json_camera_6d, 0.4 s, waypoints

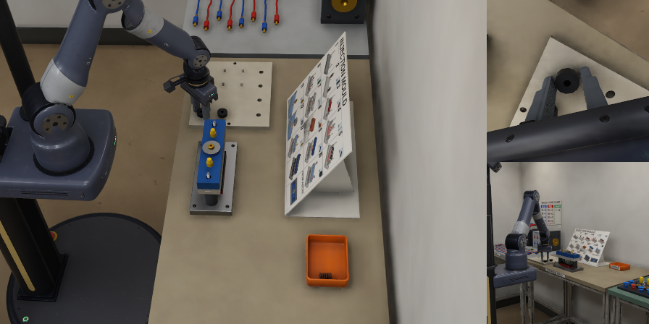R -121 -146 2075, 4 64 77, -67 -55 50, 34. Base. Camera 1523, -4 -64 -77
{"arm": {"position": [-0.121, -0.146, 2.075], "rotation": [-0.743, 0.531, -0.408, -0.669, -0.553, 0.497], "gripper": 0.034}, "base": [0.000, 0.000, 0.000]}

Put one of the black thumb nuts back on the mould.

{"arm": {"position": [-0.121, -0.153, 2.066], "rotation": [-0.737, 0.534, -0.414, -0.675, -0.549, 0.493], "gripper": 0.017}, "base": [0.000, 0.000, 0.000]}
